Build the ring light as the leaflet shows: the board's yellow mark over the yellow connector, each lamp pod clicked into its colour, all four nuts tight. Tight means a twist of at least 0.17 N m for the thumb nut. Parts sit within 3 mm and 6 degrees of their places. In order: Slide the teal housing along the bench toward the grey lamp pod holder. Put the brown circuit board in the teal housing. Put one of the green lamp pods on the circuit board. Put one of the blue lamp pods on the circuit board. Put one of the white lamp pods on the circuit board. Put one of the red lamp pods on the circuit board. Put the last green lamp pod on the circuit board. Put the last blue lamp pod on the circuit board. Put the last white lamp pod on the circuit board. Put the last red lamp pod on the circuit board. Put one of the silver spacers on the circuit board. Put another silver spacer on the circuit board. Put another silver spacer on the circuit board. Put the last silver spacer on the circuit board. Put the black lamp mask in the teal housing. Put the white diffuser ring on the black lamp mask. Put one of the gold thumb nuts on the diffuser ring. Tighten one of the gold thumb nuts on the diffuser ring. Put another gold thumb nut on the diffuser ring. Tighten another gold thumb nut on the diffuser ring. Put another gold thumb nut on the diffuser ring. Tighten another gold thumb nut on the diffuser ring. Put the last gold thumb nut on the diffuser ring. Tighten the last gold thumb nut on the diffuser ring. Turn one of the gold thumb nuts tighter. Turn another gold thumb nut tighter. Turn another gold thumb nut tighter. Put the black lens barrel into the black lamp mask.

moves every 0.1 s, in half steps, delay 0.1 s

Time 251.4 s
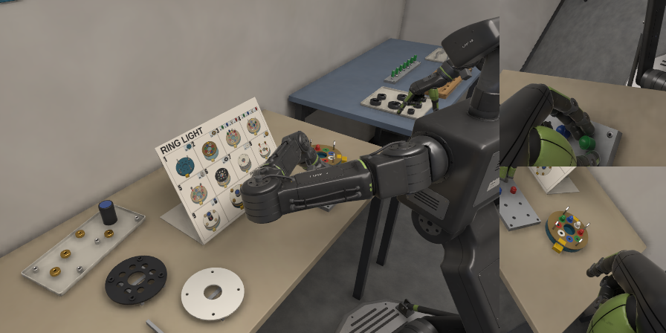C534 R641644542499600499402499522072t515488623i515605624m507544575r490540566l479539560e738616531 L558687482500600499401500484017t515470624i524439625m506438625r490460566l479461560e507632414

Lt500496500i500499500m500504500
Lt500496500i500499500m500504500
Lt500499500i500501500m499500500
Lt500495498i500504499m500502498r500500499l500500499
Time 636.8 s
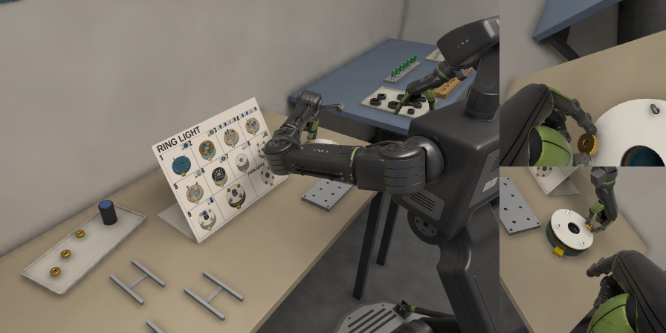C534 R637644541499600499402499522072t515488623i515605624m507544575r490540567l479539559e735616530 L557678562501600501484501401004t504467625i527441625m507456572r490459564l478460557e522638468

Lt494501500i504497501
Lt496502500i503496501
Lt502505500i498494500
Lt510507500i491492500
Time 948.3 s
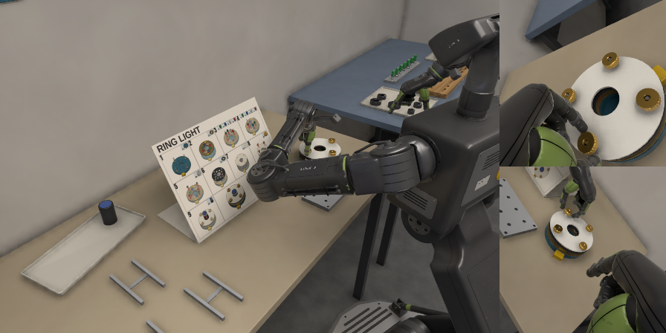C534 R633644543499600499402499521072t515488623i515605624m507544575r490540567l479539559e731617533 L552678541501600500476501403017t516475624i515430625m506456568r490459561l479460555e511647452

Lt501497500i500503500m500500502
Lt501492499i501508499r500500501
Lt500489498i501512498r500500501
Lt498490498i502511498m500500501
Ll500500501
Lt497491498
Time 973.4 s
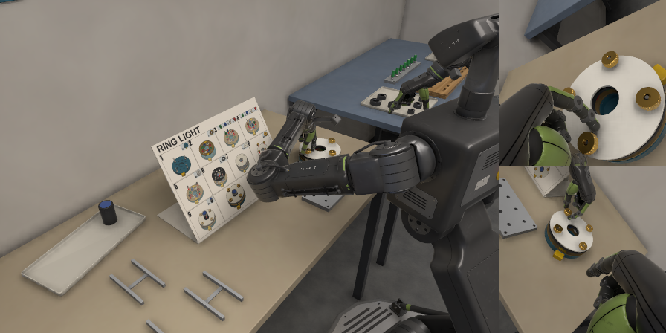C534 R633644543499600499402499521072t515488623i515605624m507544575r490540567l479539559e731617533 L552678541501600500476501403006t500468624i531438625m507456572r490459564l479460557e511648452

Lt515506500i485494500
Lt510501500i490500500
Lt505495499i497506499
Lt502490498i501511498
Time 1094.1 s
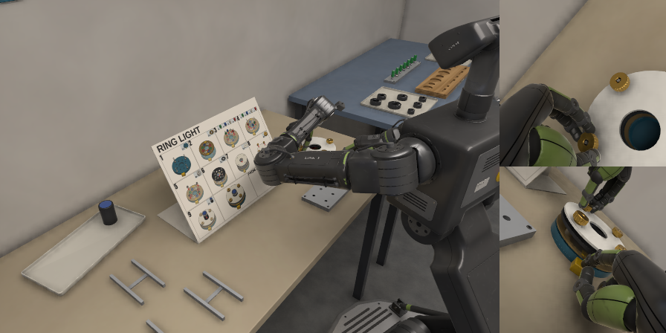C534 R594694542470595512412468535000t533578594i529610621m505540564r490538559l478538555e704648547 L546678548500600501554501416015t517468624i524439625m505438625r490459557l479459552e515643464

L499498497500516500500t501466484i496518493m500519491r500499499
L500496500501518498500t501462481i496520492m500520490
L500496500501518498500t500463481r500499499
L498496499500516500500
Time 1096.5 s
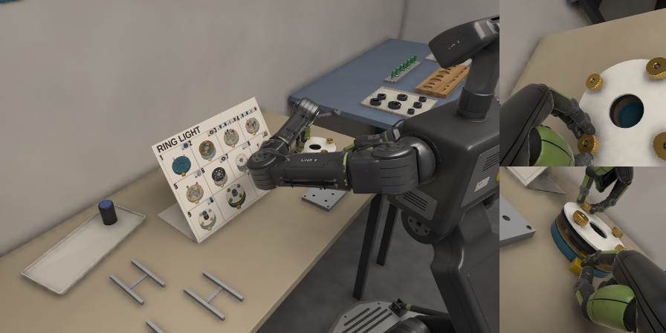C534 R594694542470595512412468535000t533578594i529610622m505540564r490538559l478538555e704647547 L546678547500600501510501400015t510469623i524441624m509438626r490457556l478458551e510641456

L498496499500506500500t506462482
R501510498 L500496500500508500500
Ri499494502 L500496500500512500500
L500496500501516498500t506462481
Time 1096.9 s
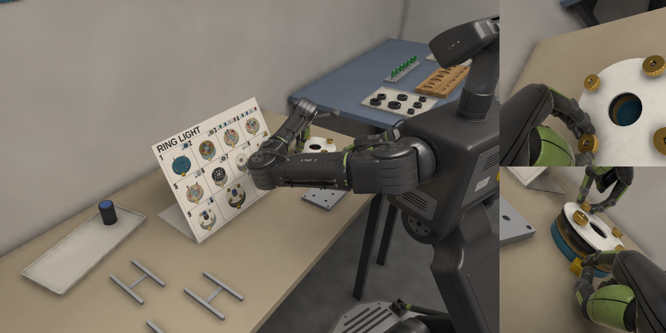C534 R594694542470595512412468535000t533578594i529610622m505540564r490538559l478538555e704647547 L546678547500600501505501400015t511469624i524440625m509438625r490457556l478458551e510641456

L501498498501518498500
R501512498i499493502 L501498498500518500500
L503498499500518500500
L503498499500518500500
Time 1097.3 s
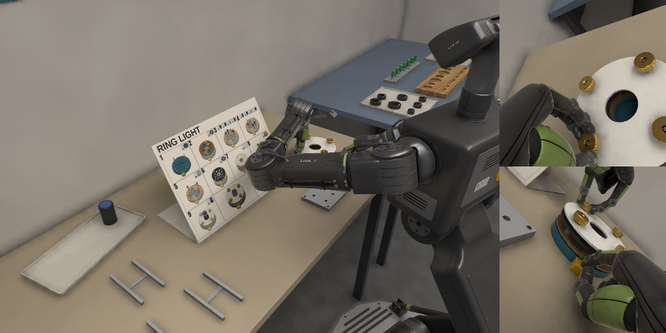C534 R594694542470595512412468535000t533578594i529610621m505540564r490538559l478538555e704647547 L546678547500600501493501400015t514469624i524440625m508439625r490457556l478458551e510641455

R501510498 L503498499500518500500
L503498499500518500500
L503498499500514500500
L504498498500510500500
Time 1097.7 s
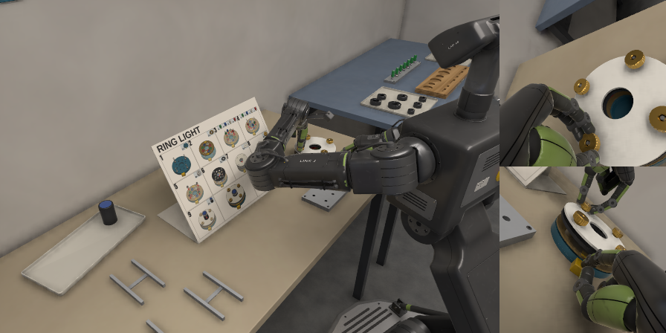C534 R594694542470595512412468535000t533578594i528609621m505540564r490538559l478538555e704647547 L545678547500600501481501402015t516470624i524439625m508440625r490457556l478458551e509640455

Ri500494502 L506498499501508498500
L506498499501508498500
L506498499500508500500e498492503
L506496499500508500500
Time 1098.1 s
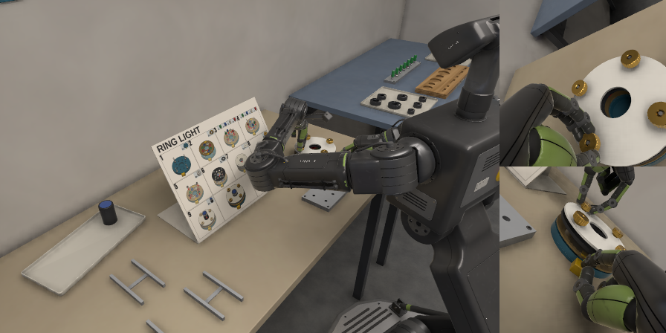C534 R594694542470595512412468535000t533578594i529609621m505540564r490538559l478538555e704647547 L545678547500600501476501403015t517470624i524439625m508440625r490457556l478458551e509641454

L506496499498508499500
Ri500494502
L506498499501506498500
L506498499501508498500
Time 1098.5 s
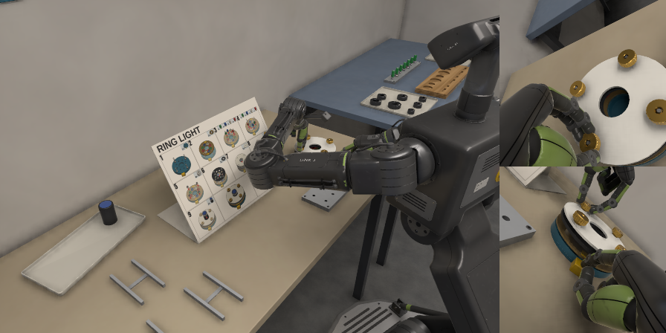C534 R594694542470595512412468535000t533578594i529610621m505540564r490538559l478538555e704648547 L545678547500600501473501404015t517470624i524439625m508440625r490457556l478458551e509639455

L506496499500508500500
L506496499500508500500
L506498499500508500500
Ri499494503 L506498499500508500500
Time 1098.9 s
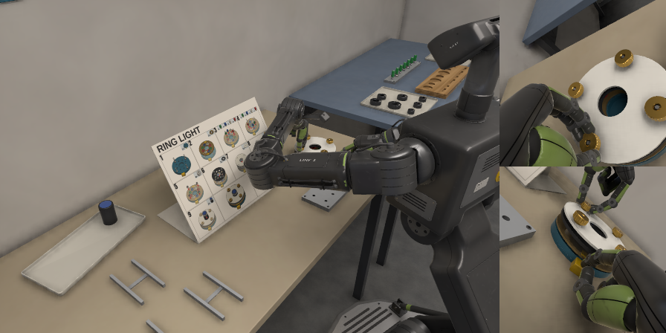C534 R594694542470595512412468535000t533578594i529610621m505540564r490538559l478538555e704648547 L545678547500600501468501405015t517470624i524439625m508440625r490457556l478458551e509639455

L506498499500508500500
L506498499500508500500
L506498499501508498500
Ri500495502 L506498499501508498500
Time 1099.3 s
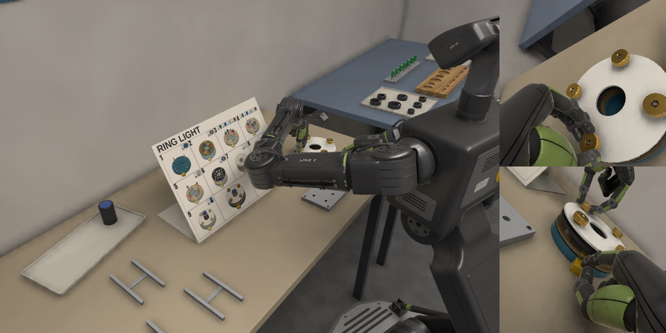C534 R594693542470595512412468535000t533578594i529610622m505540564r490538559l478538555e704648547 L545678547500600501464501407015t518470624i524439625m508440625r490457556l478458551e509639455

L506498499498508499500t498461480m497515492
Ri500496501 L506498499498508499500
L506498499500508500500
L504498501500506500500
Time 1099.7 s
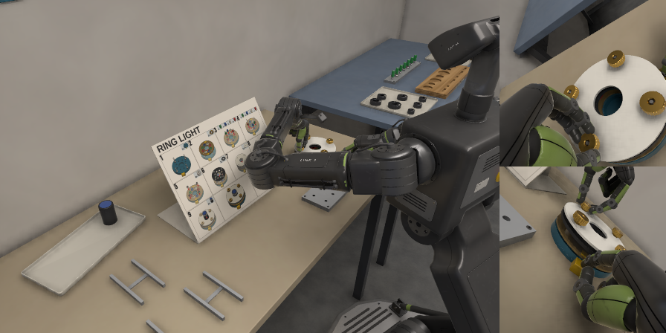C534 R594694542470595512412468535000t533578594i529610621m505540564r490538559l478538555e704648547 L546678547501600501460501409014t517469624i524439625m504441625r490457556l478458551e509640455

R501510498i500494502 L502498501500506500500
L502498501500508500500
L503498499500512500500
L503496499500516500500t497462481m501515493
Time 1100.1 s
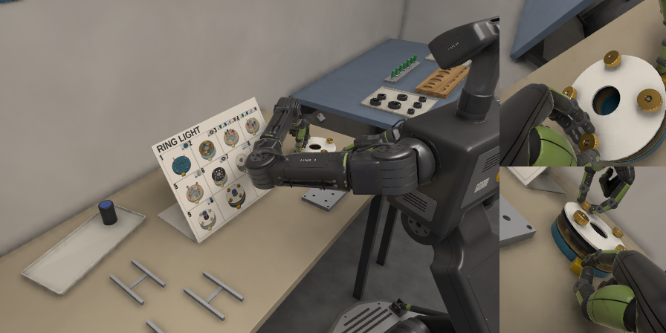C534 R594694542471595512412468535000t533578594i529610621m505540564r490538559l478538555e704648547 L546678547500600501455501411014t517469624i524439625m504441625r490457556l478458551e509640455

L503496499500518500500
Ri499494502 L504496501500518500500
L504496501500514500500
L503496499500510500500
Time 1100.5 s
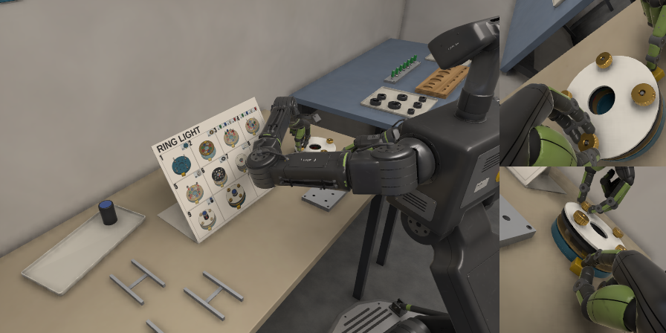C534 R594694542470595512412468535000t533578594i529610621m505540564r490538559l478538555e704648547 L546678547500600501445501416014t517468624i524439625m504440625r490457556l478458551e510640456

L501498498500500500500t495463481m502516492
hold
Ri500493503
hold
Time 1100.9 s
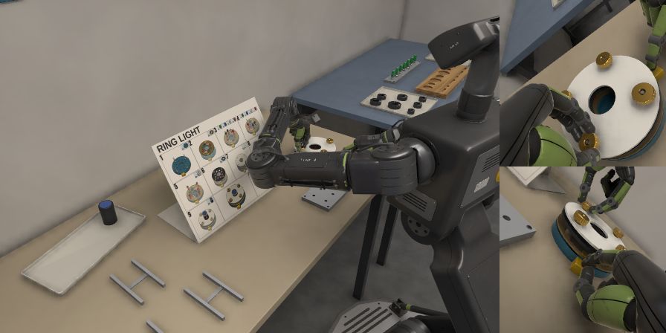C534 R594694542470595512412468535000t533578594i529611621m505540564r490538559l478538555e704648547 L545678547500600501445501416015t517468624i525439625m506439626r490457556l478458551e510640456

hold
Lt495467485i497516493m499514493
Ri499493502 Lt497486496i498507498m500506498
Lt500501500i500499500m500499500
Lt500503500i499497500m501497500
Lt499504500i500496500m501495500
Lt498510500i500488500m500489499r500501504l500501503
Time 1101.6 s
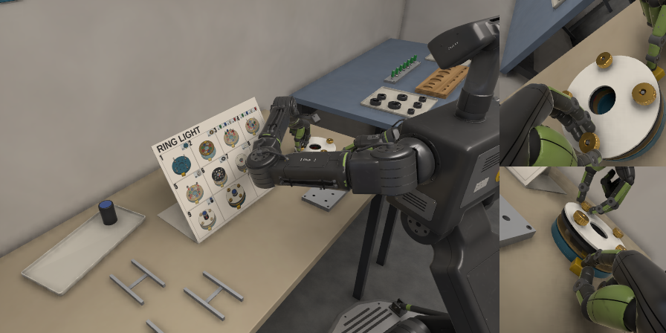C534 R594694542470595512412468535000t533578594i529610621m505540564r490538559l478538555e704648547 L546678547500600501445501417019t518471624i525437625m506437626r490457556l478458551e510640457

Lt498509500i499492500m500489499
Lt498505500i499495500m499494499r500503504l500502506
Ri499492503 Lm500499500r500501505
R501512498 Lr500501505l500500503
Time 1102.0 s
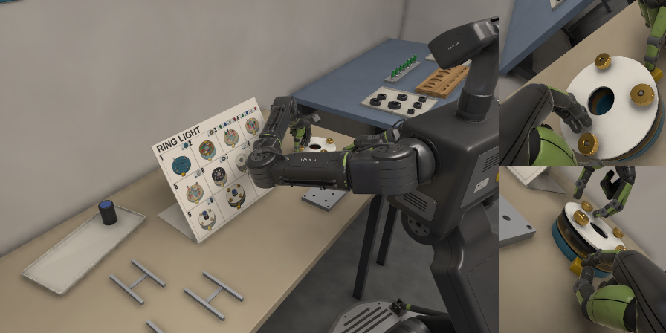C534 R594694542471595512412468535000t533578594i529610621m505540564r490538559l478538555e704648547 L546678547500600501444501417038t516480624i524428625m507426625r490459560l478460555e510640457

Lr500500504l501500502
R501510498 Lm500501500
Lr500500502
Ll500500501
hold
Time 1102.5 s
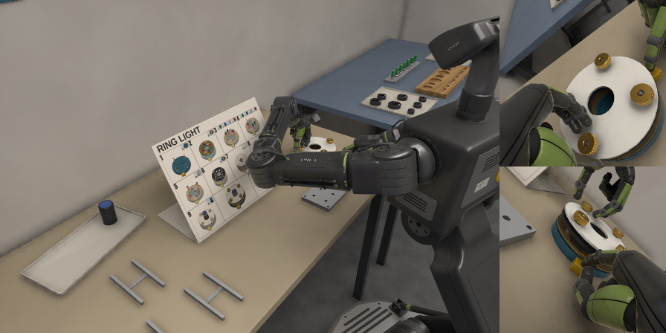C534 R594694542470595512412468535000t533578594i529610621m505540564r490538559l478538555e704648547 L546678547500600500444501417037t515480624i524428625m507427625r490460566l479461559e510640457

Ri499492503 Lt500497500i500503500m500503500
Lt500496500i500504500m500505500
Lt500496500i500504500
Lt500496500i500504500m500505500
Lt500496500i500504500m500505500
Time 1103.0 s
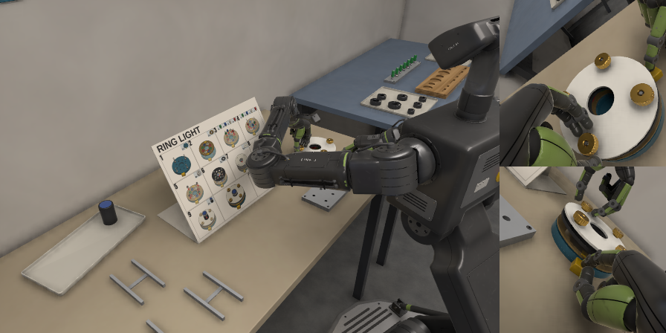C534 R594694542470595512412468535000t533578594i529610621m505540564r490538559l478538555e704648547 L546678547500600500444501417029t515476624i524432625m507432625r490460566l479461559e510640457

Ri499491503 Li500504500m500505500
Lt500496500i500504500m500505500
Lt499496500i500504500m499500500
Li500504500
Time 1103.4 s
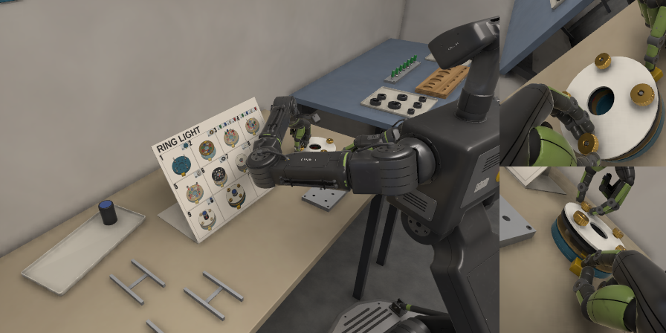C534 R594694542470595512412468535000t533578594i529610621m505540564r490538559l478538555e704648547 L546678547500600501444501417021t516472624i524437625m507436626r490460566l479461559e510640457

Lt500501500i500505500m500499499
Lt501488497i499505499m500507498r500500499
Lt503473490i497512495m500514494r500500497l500500498
Lt503470488i497513494m499515494
Li498513495m499515494r500500497l501500497
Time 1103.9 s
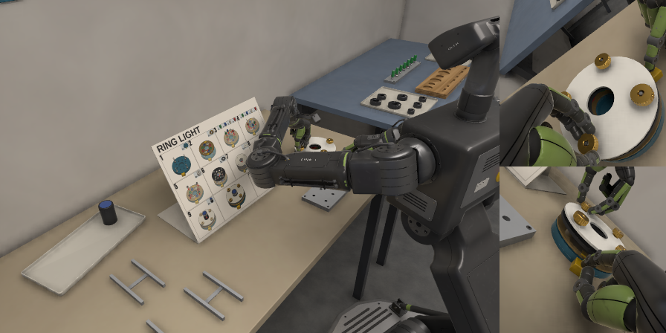C534 R594694542470595512412468535000t533578594i529610621m505540564r490538559l478538555e704648547 L546678547500600500444501417017t516470624i524439625m506437625r490460565l479461559e510640457

Lt503470488i498514495m499516494r500500497
Ri499491502 Lt503467485i497516494m500518492r500500497l501499498
Lt504463482i496517493m500520490r500500497l500500498
Lt504462480i496518492r500500497l500500498
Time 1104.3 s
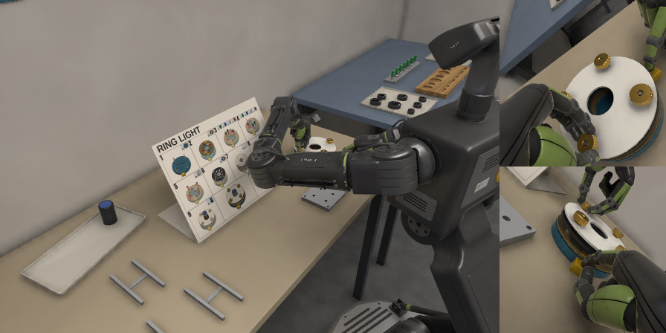C534 R594694542470595512412468535000t533578594i529610621m505540564r490538559l478538555e704648547 L546678547500600500444501417015t516469624i524440625m505438625r490460561l479460556e510640457

Ri499491503 Lt503462481l500500498
R503512499i499490503 Lm498521490r500499497l500499498
L497498501500502500500
L497498501500506500500
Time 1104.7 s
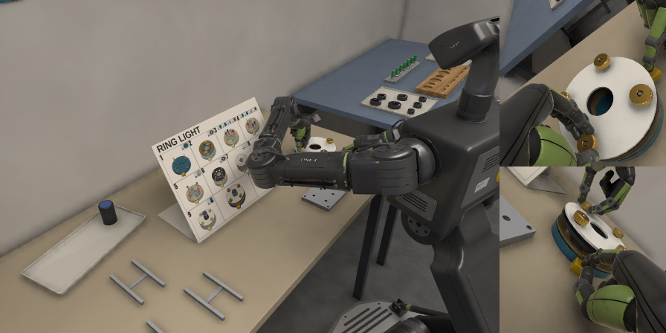C534 R594694542470595512412468535000t533578594i529610621m505540564r490538559l478538555e704648547 L546678547500600500444501417015t516468624i522440625m504438625r491460558l479460553e510640457

R501512498i499491504 L499498502500510500500i498520492m505516491r499499499l500499499
L499498502500510500500
Ri499490504 L499498502502510501500
Ri499491503 L500498500500510500500t501463481i498520491m504517491r500498499l500500499
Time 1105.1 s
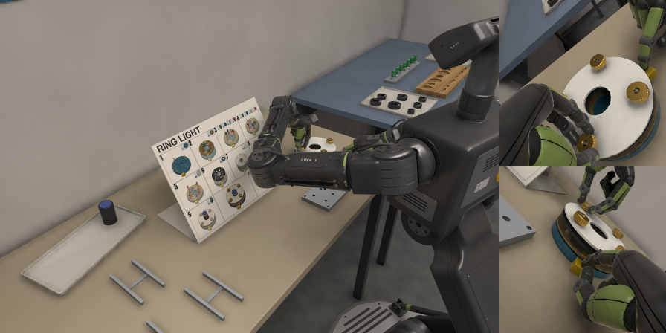C534 R594694542470595512412468535000t533578594i529610622m505540564r490538559l478538555e704648547 L546678547500600500439500421013t517468624i523439625m501441625r490459557l478458552e510640457

L500498500500510500500
L503498499500512500500t498463481
R504512498 L505498496500512500500
L502498497500512500500
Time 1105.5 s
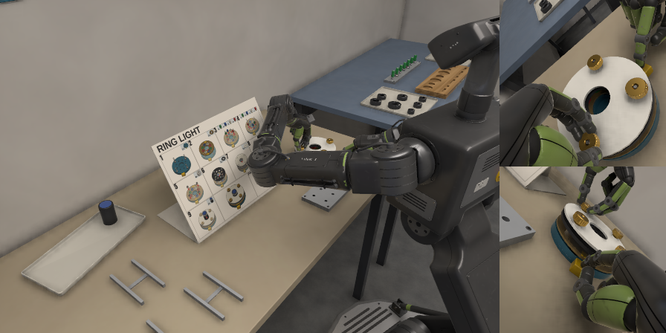C534 R593693542470595512412467535000t533578594i529609622m505540564r490538559l478538555e704648547 L546678547500600501433501425014t520468624i526440625m508439625r490457556l478458551e511640459

L502498497500510500500
Ri499492502 L501498498500498500500
Lt495462481i495518493m497518491
L499498497
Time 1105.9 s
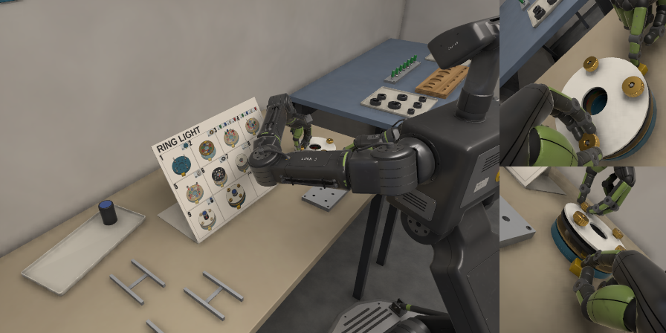C534 R594694542470595512412468535000t533578594i529609622m505540564r490538559l478538555e704648547 L546678547500600501431500428014t520468624i525440625m508439625r490457556l478458551e511640459

hold
Lt496463481i497519491m502519489
L500498500
hold
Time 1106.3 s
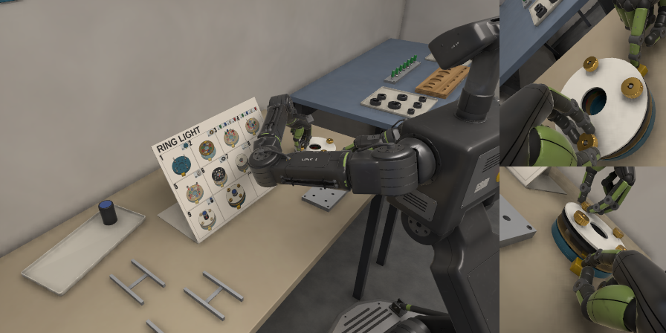C534 R594694542470595512412468535000t533578594i529610621m505540564r490538559l478538555e704648547 L546678547500600501431501427013t518467624i524440625m502439625r490457556l478458551e511640459

Lt496463481i495515494m501520489
hold
Ri500491503 Lt499468486i495512495
Lt498484495i499506498m503510496
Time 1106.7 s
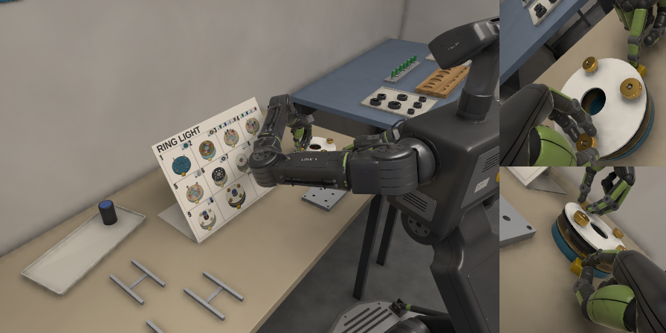C534 R594694542470595512412468535000t533578594i529610621m505540564r490538559l478538555e704648547 L546678546500600500431500427012t516467624i525443624m502438625r490457556l478458551e511640459

Lt501501500i501500499m502500500
Ri499491504 Lt501502500i502498500m501497500
R501512498 Lt500503500i501496500m500495500
Lt499510500i500488501m501489500r500501502l500501501
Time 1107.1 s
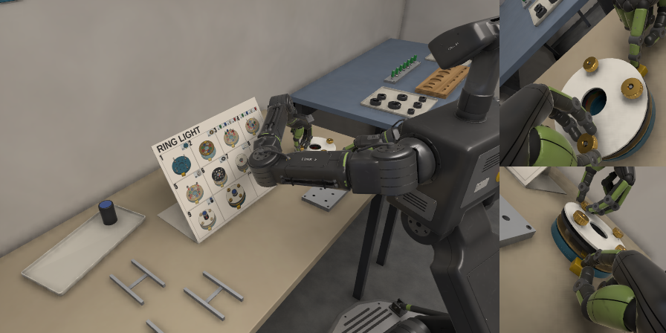C534 R594694542470595512412468535000t533578594i529610621m505540564r490538559l478538555e704648547 L546678547500600501431500427018t518471624i527440624m503436625r490457556l478458551e511640459

Ri499492503 Lt498511500i500486501m502491500r500502506l501502505
Ri499491503 Lt498507500i498491501m502495500r500501504l500501504
R503512499 Lt499502500i498497500r500503504l500501503
Lt499499500i498500500r500502504l500500502
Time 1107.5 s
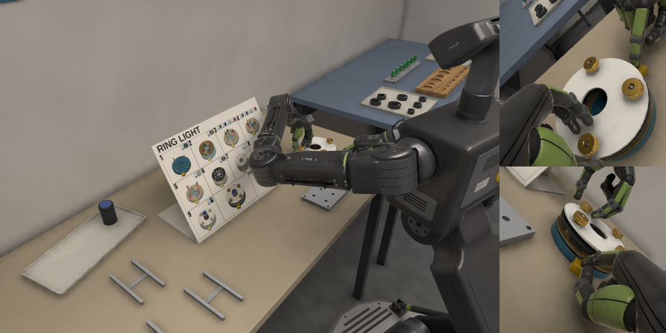C534 R594694542470595512412467535000t533578594i529610622m505540564r490538559l478538555e704648547 L546678547500600501431501427038t516480624i526427625m505427625r490458560l478460555e511640459

Ri499491502
Li499500500m501500500l501500502
Ri499493502 Lr500500502
Ri499492502 Ll500500502
Ri499492503 Lr500499501l500500502
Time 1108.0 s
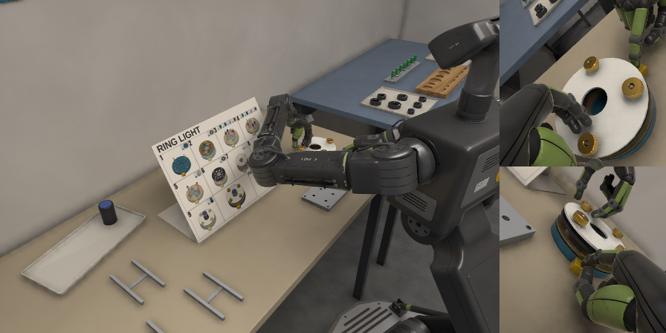C534 R594694543470595512412468535000t533578594i529610621m505540564r490538559l478538555e704648547 L546678547500600501431501427037t515479624i524427625m506427625r490461565l479460557e511640459

Lr500499501
hold
Ri498491503
L498494499
L497486501
L498476503
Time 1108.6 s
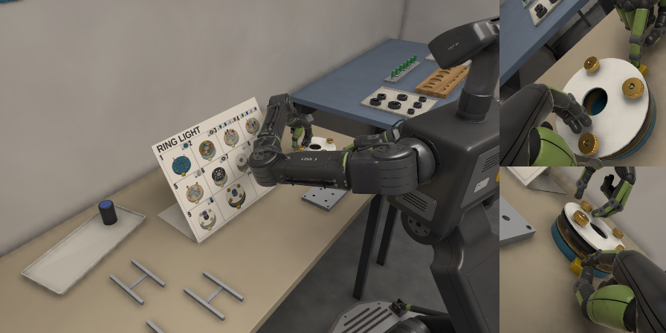C534 R594694542470595512412468535000t533578594i529610621m505540564r490538559l478538555e704648547 L546677547500600501431501427037t515479624i524427625m507427625r490460566l479460559e511640459

L501468503
L502472504500496500500
L502482504500488500500
L503492507500480500500
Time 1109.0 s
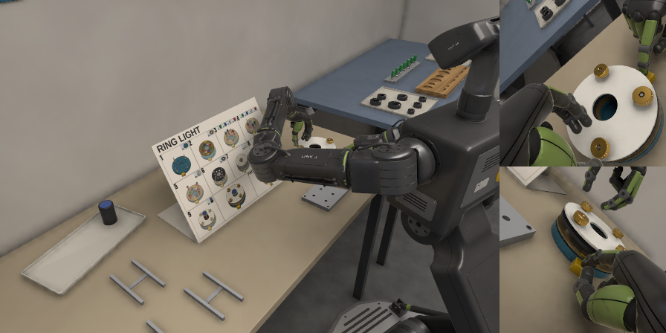C534 R594694542470595512412468535000t533578594i529610621m505540564r490538559l478538555e704648547 L546672548500600501433501426037t515479624i524427625m507427625r490460566l479460559e511638460

L506496509500472500500
L507496512500466500500
L506498513500464500500
L507498514503466499500
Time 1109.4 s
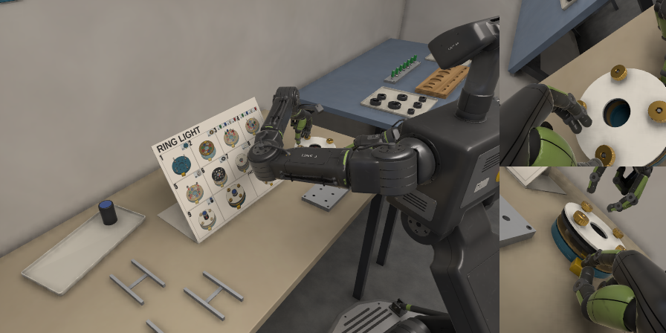C534 R594694542470595512412468535000t533578594i529610621m505540564r490538559l478538555e704648547 L547671551500600500451500413037t515479624i524427625m507427625r490460566l479460559e511637460

L507498514502466501500
L507498514500464500500
Ri499491503 L507498514500464500500e506490513
L507498514500464500500
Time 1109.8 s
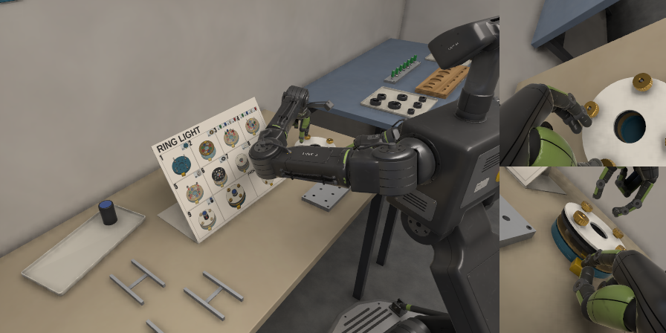C534 R594694542470595512412468535000t533578594i529610621m505540564r490538559l478538555e704648547 L548671554500600501476501403037t515479624i524427625m507427625r490460566l479460559e512636462

L507498514501464498500
L509498515500464500500
L508498517500466500500
L506498516500466500500
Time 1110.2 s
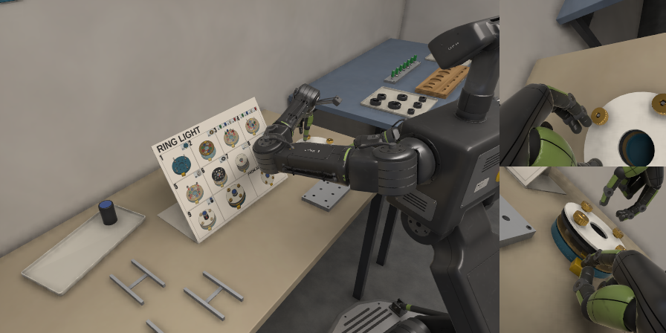C534 R594694543470595512412468535000t533578594i529610621m505540564r490538559l478538555e704648547 L550671559500600501504501400037t515479624i524427625m507427625r490460566l479460559e514635466

L507498514500464500500
L507496514500464500500
Ri498491503 L506498513500464500500
L504498512500464500500
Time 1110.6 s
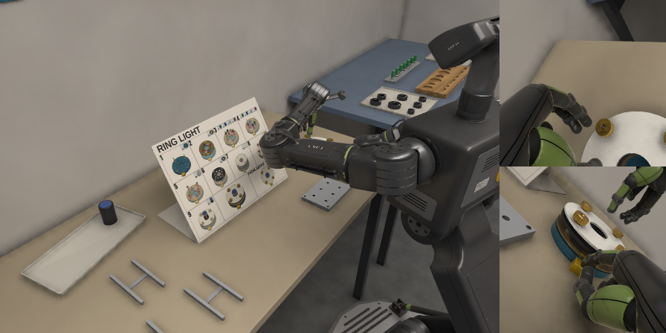C534 R594694543470595512412468535000t533578594i529610621m505540564r490538559l478538555e704648547 L551671562500600501530500405037t515479624i524427625m507427625r490460566l479460559e519635472

L506498513500464500500
L506498513500466500500
L506500513500468500500e528490530
L505500510500472500500
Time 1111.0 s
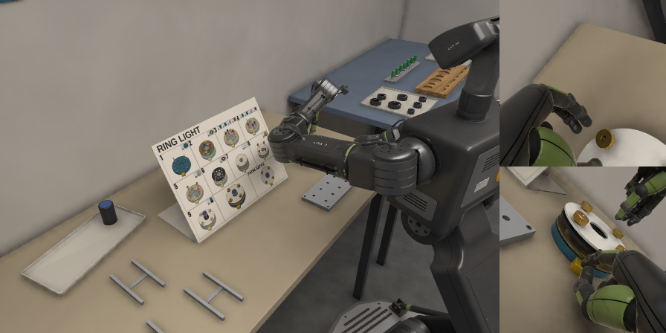C534 R594694542470595512412468535000t533578594i529610621m505540564r490538559l478538555e704648547 L553671566501600501555500416037t515479624i524427625m507427625r490460566l479460559e525635478

Ri498490503 L503500507502478501500
L501504503502484501500
L501508503500492500500
L501512503
